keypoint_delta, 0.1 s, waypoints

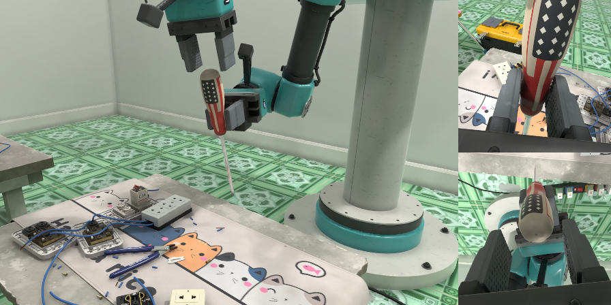R -31 49 610, 19 97 18, -89 9 45, 52. L -13 149 634, -44 14 -89, -89 9 45, 27. Camera 660, 0 32 95, 100 -1 0

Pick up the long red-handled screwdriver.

R499504499501499501501499501 L500499499524499488476504512
